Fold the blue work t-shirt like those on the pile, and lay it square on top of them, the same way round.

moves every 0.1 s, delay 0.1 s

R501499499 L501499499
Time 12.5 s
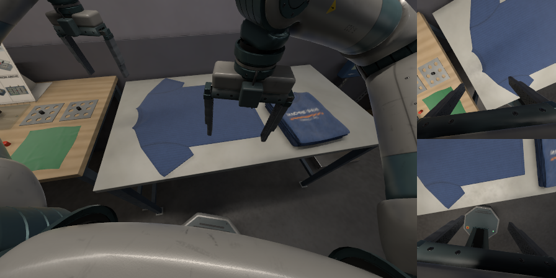C554 R521575307500600500599500486128e599532327 L410571375500600500599500486128e364540314

B501496505
B505485517
B510469534
R504500499 B514456549
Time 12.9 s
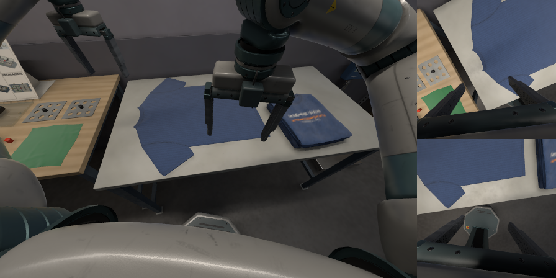C554 R522575307501600500599499486128e601533327 L411572375501600500599499486128e366540314

L506497499 B517447559
B519444563
B519445562
B517452555
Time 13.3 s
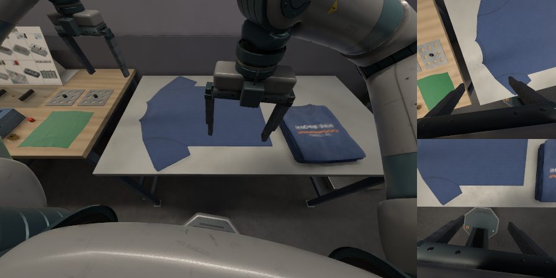C554 R521575307500600500599500486128e598533327 L410571375500600500599500486128e363540314

B513463543
B508477527
hold
hold
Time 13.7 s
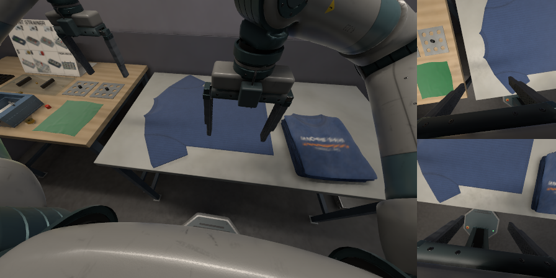C554 R521575307500600500599500486128e598532327 L409571375500600500599500486128e362540313

hold
hold
hold
hold
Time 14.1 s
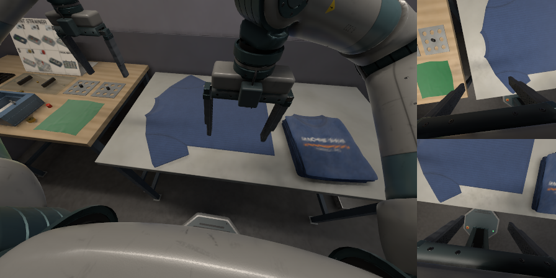C554 R521575307500600500599500486128e599532327 L410571375500600500599500486128e364540314

hold
hold
hold
R507501503500501500495e512496495 L504503494500503500495e499498498
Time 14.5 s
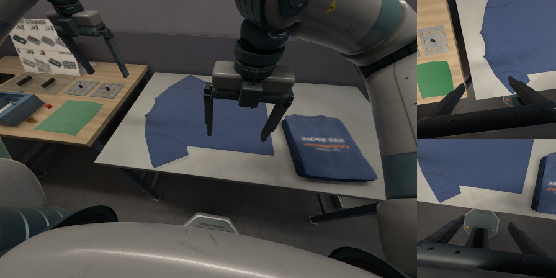C554 R521575307500600500599500486128e599532327 L410571375500600500599500486128e364540314

R515503507500502500487e523491489 L508507489500506500487e496495495
R522505511500503500500e533488484 L512511483500510500500e494494491
R525507512500503500491e535487481 L515513480500512500491e493495490
R527508514500504500500e538485477 L515515479500513500500e494499492
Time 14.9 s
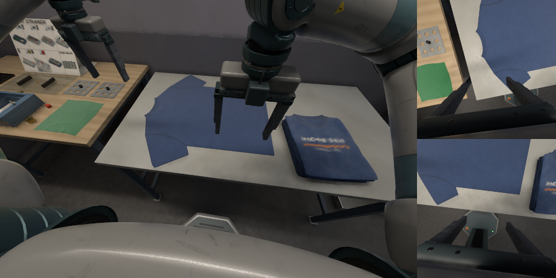C554 R527576310500600500599500483106e608528322 L413575371500600500597500476106e362538311

R530508517500504500491e538490477 L516517478500514500491
R533507519501505500500 L517518476500516500500
R536508519501505501489 L519518474500517500489
R537509520501505500500 L519519473500517499500
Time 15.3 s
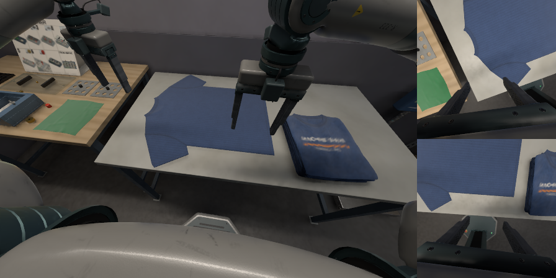C554 R537579317500600500598500478086e621527315 L419581364500600500591501459086e359539308

R537510521500505500490 L520518472500517499490
R536510521500505500500 L520519472500518499500
R536510521500506500490 L520519471500518500490
R537510520501506500500 L520520472499518500500
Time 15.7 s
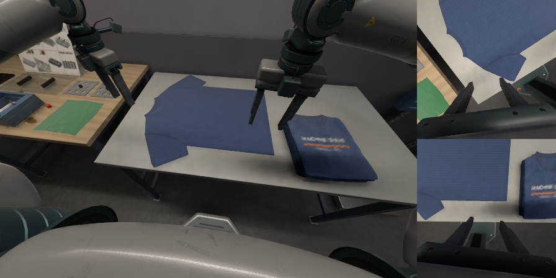C554 R550583324499600499596500472066e631533309 L425588354500600501581500441066e358542307

R537509519501505499491e524511481 L519520472499517500491
R535509518501505499500e522509482 L518520474499516500500
R533509518501504499493 L517519475500515500493
R529508517501504500500 L516517477500515500500
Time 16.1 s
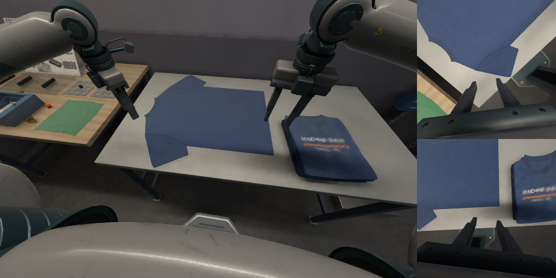C554 R561587331500600500594500466050e639538302 L431596346500600500567501426050e357545307

R527508515500504500495 L515516480500514499495
R523507513500504500500 L513513483500512499500
R520505511 L511511485500510499500
R513503507501502500500 L507507489
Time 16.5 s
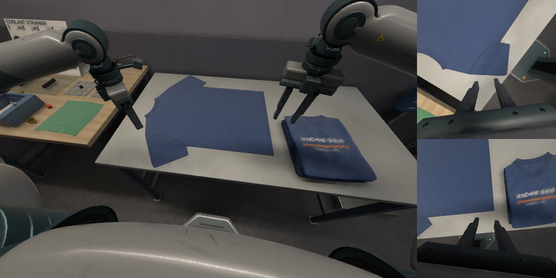C554 R570590337499600499593500462045e643541298 L436601340500600501555500417045e358547308

hold
hold
hold
hold
hold
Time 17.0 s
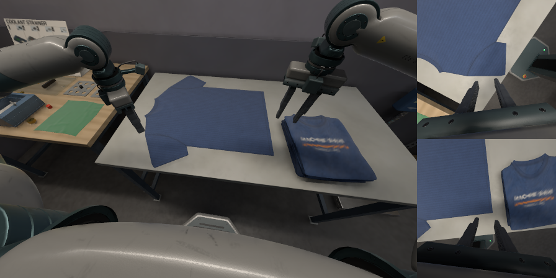C554 R571590338499600500592501461045e644542297 L437602338501600501553500415045e358547308

L501498499
R500498498
hold
hold
hold
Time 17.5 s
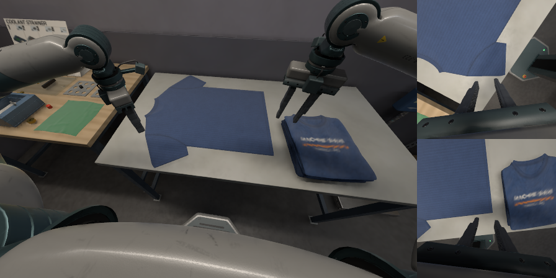C554 R571590338500600500592501461045e644541297 L437602338501600500554500416045e358547308

R501503499500503500500 L502501496500502500500
R502507498500505500500 L503504494500503500500
R503512498500508500500 L504508491500505500500
R503515498500511500503 L505510489500506500503
R503517498500513500500 L506512488500507500500
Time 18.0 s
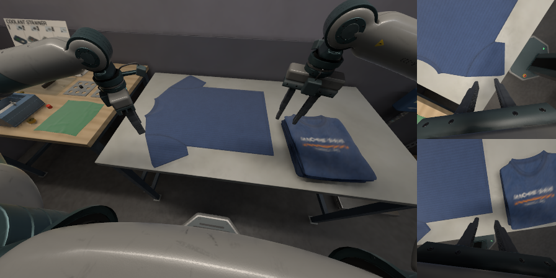C554 R572593337500600500590500456045e645543297 L438604337501600500550500414045e358548308

R503519498500515500500 L507513487500508500496
R503521498500517500500 L507515487500509500500
R502523498500518500503 L507517487500510500496
R503525498500519500495 L507519486500510500500
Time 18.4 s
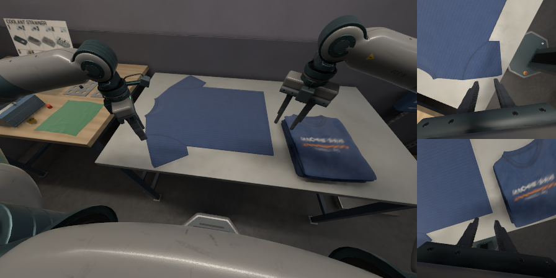C554 R573600337500600500580500440048e646547296 L440609333500600500542500409043e359550309

R503526498500520500500e503512497 L507519486500510500500
R504527498500521500500e504511496 L507520486500511500500
R503528498501522500500 L507520487500512500500
R504529498501522500500 L507522488500512500500
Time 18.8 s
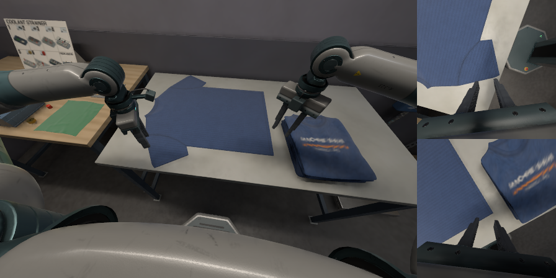C554 R574609337500600500563500422044e647551294 L442616328500600500530500405043e359554310

R503530498500522500500 L506522489500512500503
R503530499500522500503 L506522490500512500500
R502530499500522500500 L505522490500512500495
R502529499500522500495 L505522492500511500500
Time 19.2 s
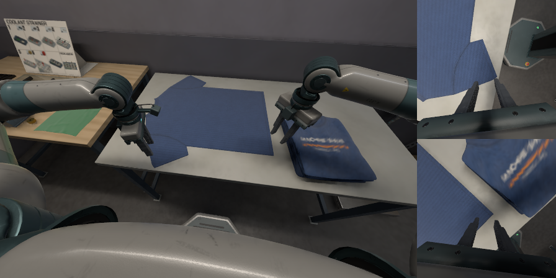C554 R575620337500600500540500409047e648557293 L444624325500600500516500401046e361558311

R502528499500521500500 L504521493500511500500
R502526499501520500500 L503521494500511500500
R501525499501519500500 L503520495500511500500
R500524498501518500500 L502519495500510500500
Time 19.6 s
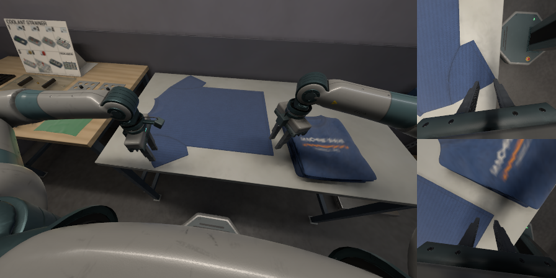C554 R575630337500600500516500401042e648562292 L445632323500600500502500400041e362562312

R500523498500517500500 L501517496501509500500
R500520499500515500503 L501515497501507500500
R500517499500513500500e500507500 L501513498501507499500
R500513499501511500496 L501511499500506499500e502503501
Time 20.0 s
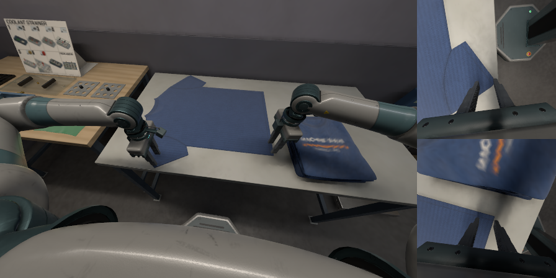C554 R575638336500600500496500400045e648567292 L446638322500600500492500400041e362566312

R501510500501509500500 L500509499500505500500
R501506499
L500502499500501500500
L500500499
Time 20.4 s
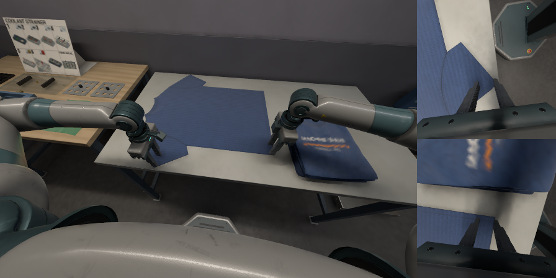C554 R576640336500600500487500401041e648567292 L446640322500600500486500401041e362565312

hold
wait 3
R500500500 L500500500
R500501500 L500501500
R500503501 L499503501
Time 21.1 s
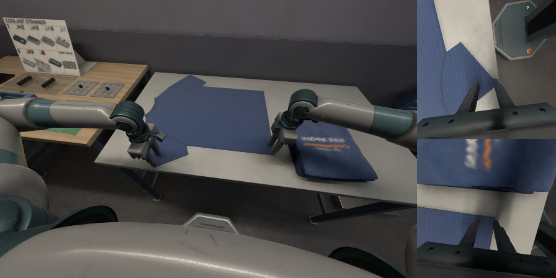C554 R576640336500600500487500401041e648567292 L446640322500600500486500401041e362565312

R500504501 L499505501
R500505501 L499506502
R500505501 L499506502
R500504501 L500504501
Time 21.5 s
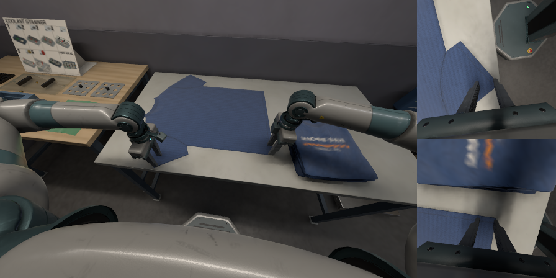C554 R576642337500600500487500401041e647568292 L446642323500600500486500401041e362566311

R501503501 L500503501
L500501500500500500497
L500501500
hold
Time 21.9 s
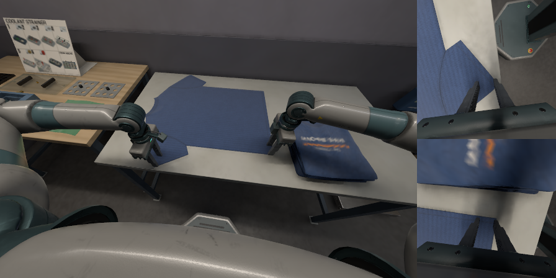C554 R576643338500600501487501401041e647568292 L446643323500600500486500401038e362566312

hold
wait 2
R501501500499500500494 L500501501501500500497
R501501501499500500490 L500501502501500500492
R500501502 L500501502
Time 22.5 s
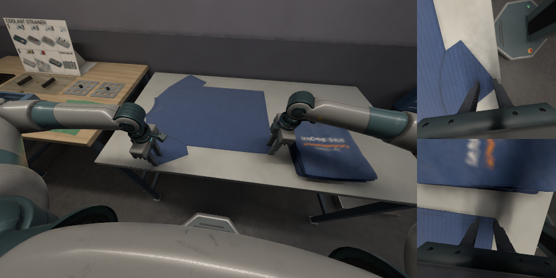C554 R576643338500600500487500401031e647568293 L446643324501600500486500401031e362566312

R501501502500500500496 L500500503500500500496
R501502502 L500501503
R501502502500500500496 L500501503500500500495
R501501502 L500501502
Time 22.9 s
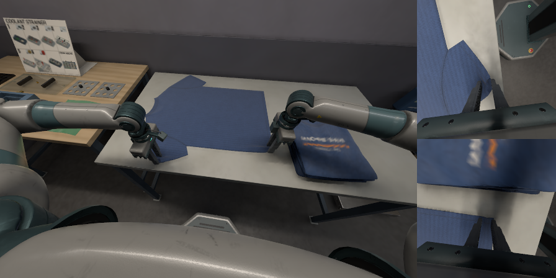C554 R576643339500600500487500401023e647568293 L446643325501600500486500401022e362566312

R500501502500500500495 L501501502500500500495
R500501502 L501501502
R500501502500500500496 L501501502500500500495
R501501502 L500501503
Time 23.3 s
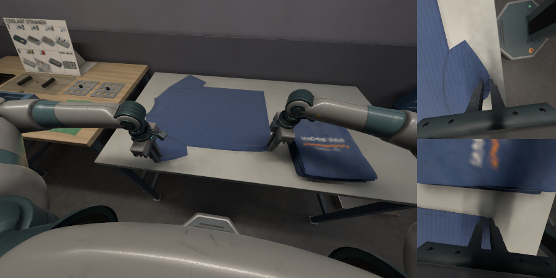C554 R576643340500600500487500401014e646568293 L446643325501600500486500401013e362566312

R501501502500500500496 L500501503500500500496
R501501502 L500501503
R501501502500500500497 L501501502500500500497
R501501502 L501501502
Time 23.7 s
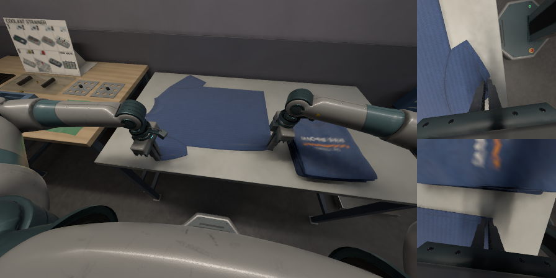C554 R576643341500600500487500401006e646568294 L446643327501600500486500401005e362566312

R501501502 L500501502
R501501503 L500501502
L500501502
R501501502500500500490 L500501501501500501490
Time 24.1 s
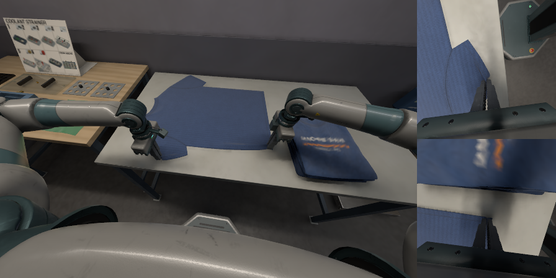C554 R576643342500600500487500401006e646568294 L446643327501600500486500401005e362566313

hold
hold
L500501499500500500500
hold
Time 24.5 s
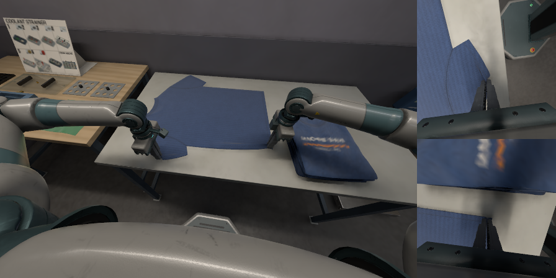C554 R576643343500600500487500401005e646568294 L446643328500600500486500401004e363566313

L500500499
R500498499 L501493500
R500494499499500500500 L501484500499500500500
R500491499498500500500 L501476501
R500489500 L501471502498500500500
R500488501497500501500 L501468504497500500500
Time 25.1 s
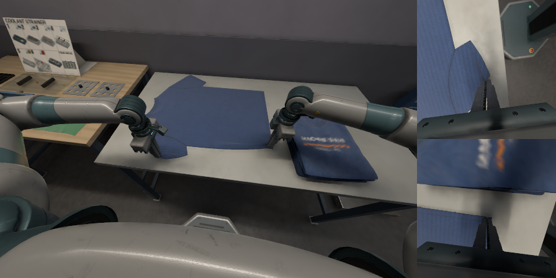C554 R576641342500600499487499401005e646567294 L446637328500600499487499401004e363563313

R500488502497500501500 L501466507496500501500
R501488502496500501500 L502464511496500501500
R501488503495500500500 L503463516495500501500
R501487505495500501500 L504462520495500501500e511480514
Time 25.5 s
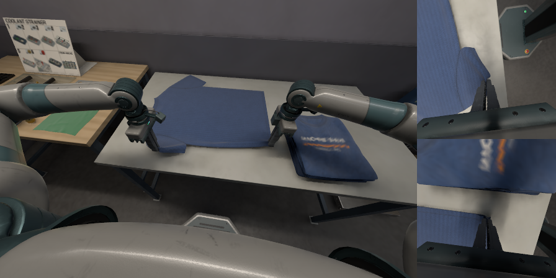C554 R576637343499600495487495401005e645565296 L446626331500600495487495401004e364557316

R501487507494500501500 L504462524494500501500e514480516
R502487508494500501500 L504463528494500501500
R502487509494500500500 L504465531494500501500
R502488509494500500500 L504469535494500501500
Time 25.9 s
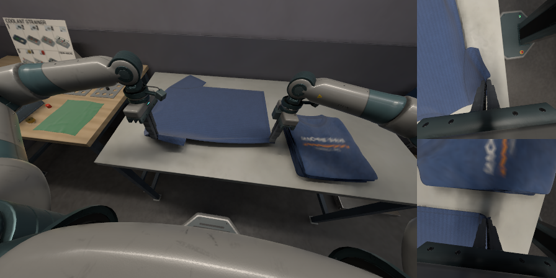C554 R577633346498599488487488402005e642563299 L448614340499599488487488402004e369551321

R502489511493500501500 L505472538494500501500
R502491511493500501500 L506476539494500501500
R501492511493500501500 L507479539494500501500
R501493511494500501500 L507483539494501501500e529487522
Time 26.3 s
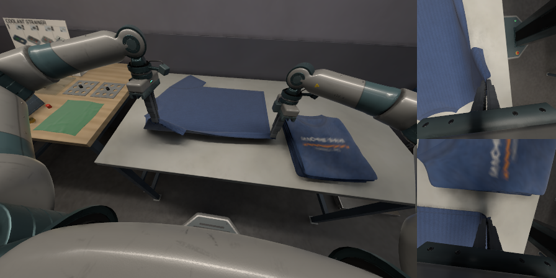C554 R577630350497598480487480403005e639562303 L449604353498598480487480403004e377548328

R501494511494500501500 L506487537494501501500e530482521
R502496510495500501500 L505491535495500502500e530482519
R501498508495500500500 L505494531496500501500e528484517
R501498507496500500500 L505496527497500501500e525485514
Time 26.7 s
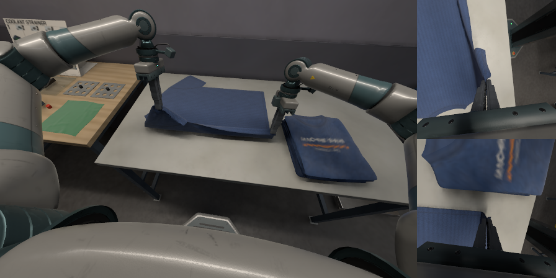C554 R578628354496596473487473405005e635562307 L451600366497596472487472405004e387542334

R501498506496500500500 L504496522498500501500e522488512
R501499504 L502498514499500501500
hold
hold
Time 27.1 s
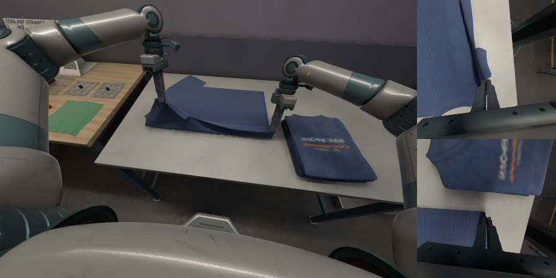C555 R578628356496595469487468406005e632562308 L453600373496595469487469406004e392539337

hold
hold
hold
hold
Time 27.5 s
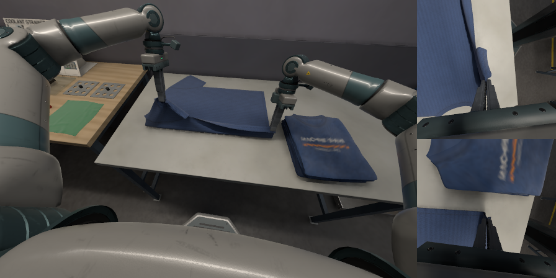C554 R578628356496595469487469406005e632561309 L453600373496595469487469406004e392539337

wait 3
R500499498 L500499498
R500499497 L500499497 B502500500
R500499496 L500499495 B503500500
R500499495 L499499495 B504500500
R499500494 L499499494 B505500500
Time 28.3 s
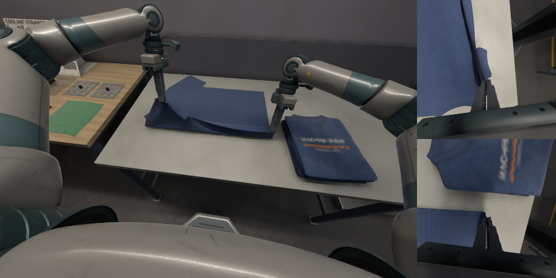C554 R578628355496595469487469406005e633562308 L453600372496595469487469406004e391539337

R499499492 L499499492 B506500500
R499499491 L499499491 B507500500
R499499490 L499499490 B508500500
R498499488 L499499488 B509500500
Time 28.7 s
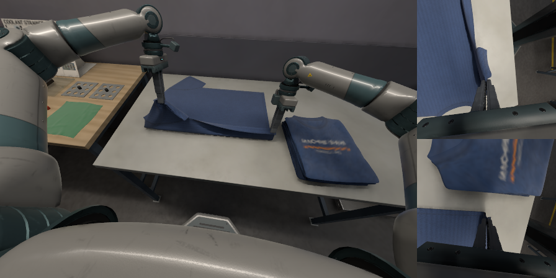C554 R578628353496595469487469406005e634562307 L452600370496595469487469406004e390540336

R498499488 L499499488 B510500500
R498499486 L499499486 B511500500
R499499486 L498499486 B511500500
R498500484 L498499485 B512500500
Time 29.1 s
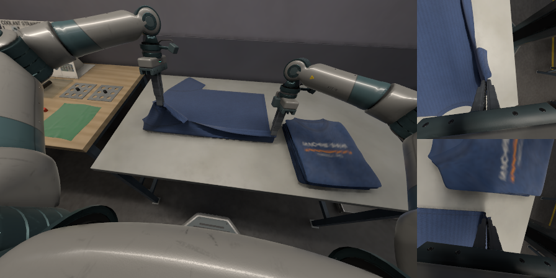C554 R577628348496595469487469406005e636562305 L452600366496595469487469406004e387540334

R498499484 L498499483 B513500501
R497499483 L498499482 B514500501
R498499483 L498499482499500500500 B514500500
R498499481 L497499482 B515500500
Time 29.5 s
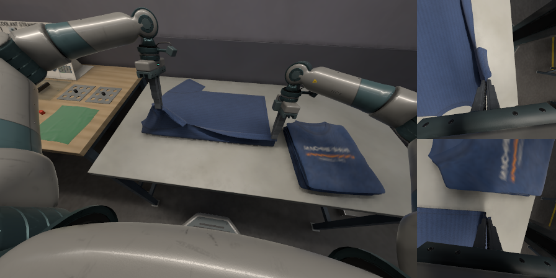C554 R576628343496595469487469406005e639562303 L451600360496595469487469406004e384540332

R498499480 L497499481e492498494 B516500500
R498499480e506499494 L497499480 B517500500
R498499480 L498499479 B517500500
R498499479 L498498479 B517500501
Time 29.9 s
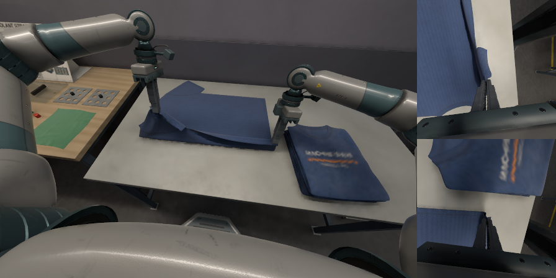C554 R576628337496595469487469406005e641562300 L450599354496595469487469406004e381539330

R497499478 L498499478 B517500501
R497499477 L497499478 B517500500
R497499478 L497499478 B518500500
R497499478 L497499478 B518500500
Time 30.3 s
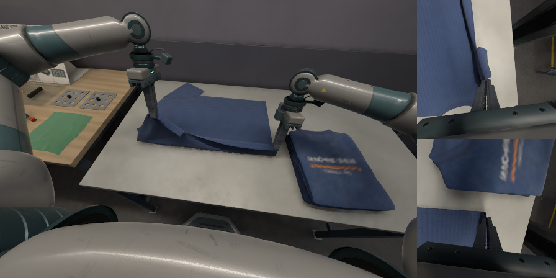C554 R575628329496595469487469406005e644562297 L449599347496595469487469406004e377539327

R497499478 L497499478 B519500500
R497499477 L497499478 B518500500
R497499477 L497499477 B518500500
R497500477 L498499477 B518500500
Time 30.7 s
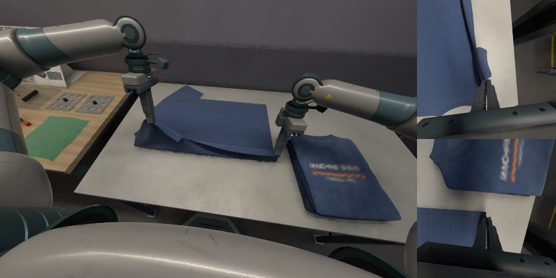C554 R574628322496595469487469406005e646563294 L448599340496595469487469406004e374540324

R498499477 L497499477 B518500501
R498500478 L497499479 B518500501
R497499478 L497499479e492498493 B518500500
R497499479 L498499479 B518500500
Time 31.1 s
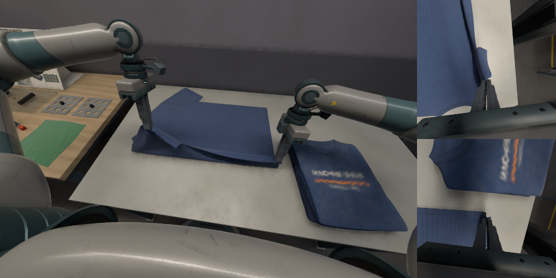C554 R573628315496595469487469406005e648563292 L447599332496595469487469406004e371540322

R497499479 L498499479 B517500500
R498499480 L498499479 B516500500
R498499480e504498495 L497499480 B516500500
R498499480 L497499480 B515500501
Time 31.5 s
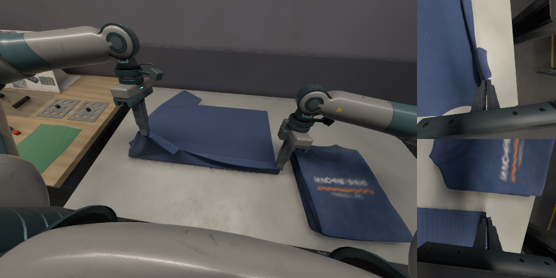C554 R572628308496595469487469406005e650563289 L447599326496595469487469406004e369539320

R497499481 L497499482 B515500501
R497499482 L498499482 B514500500
R498499483 L498499483 B514500500
R499500484 L499499484 B512500500
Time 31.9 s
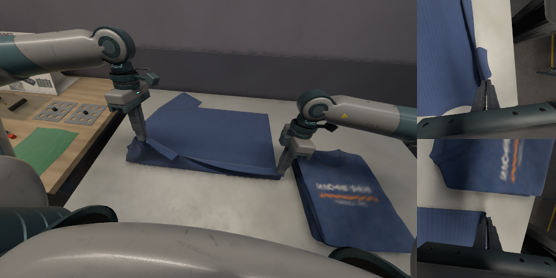C554 R571628302496595469487469406005e651563288 L446599320496595469487469406004e367539318

R498499484 L498499485 B512500500
R498499486 L498499485 B511500500
R498499487 L498499486 B510500500
R499500488 L499499488 B509500500
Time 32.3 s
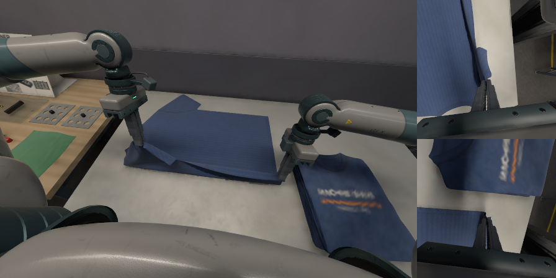C554 R570628297496595469487469406005e652563286 L445599315496595469487469406004e365540316

R499499488 L499499489 B509500500
R499499490 L499499490 B508500500
R499499492 L499500492 B506500500
R499500492500501500500 L499499492 B505500500
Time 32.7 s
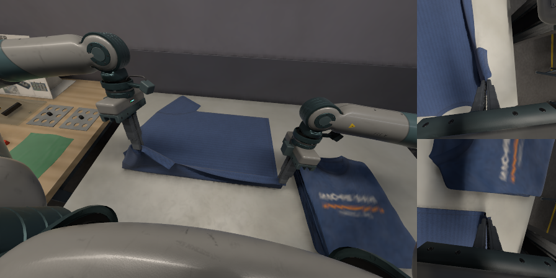C554 R570628294496595469487469406005e652564286 L445599312496595469487469406004e365540315

R499499493 L499499493 B504500500
R499499494 L499499494 B504500500
hold
hold
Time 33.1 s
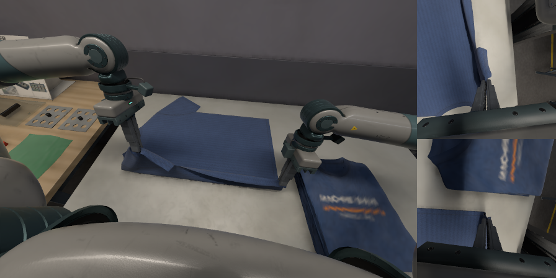C554 R570628292496595469486469406005e653564285 L444599310496595469487469406004e364540315

R500500498 L500499498
hold
hold
hold
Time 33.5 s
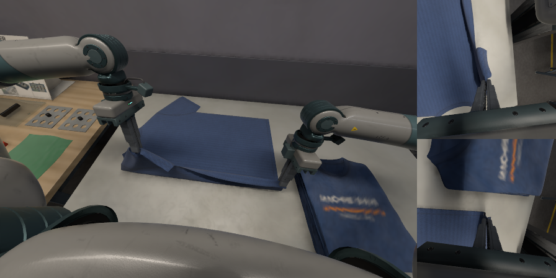C554 R570628292496595469486469406005e653564285 L444599310496595469487468406004e364540315

hold
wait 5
R500499500499500500500 L501500504499500500500
R500499502497500500500 L501500510498500500500
R501500504496500501500 L502500515496500501500
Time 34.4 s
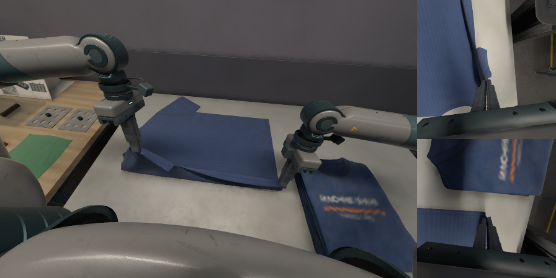C554 R570628292496595468486468406005e653564286 L445599312496595468487467406004e365540316

R501500505495500501500 L502501519496500501500
R502500505494500501500 L503502522495500501500
R502500506493500501500 L504503524495500501500
R501500507493500501500 L504504526494500501500
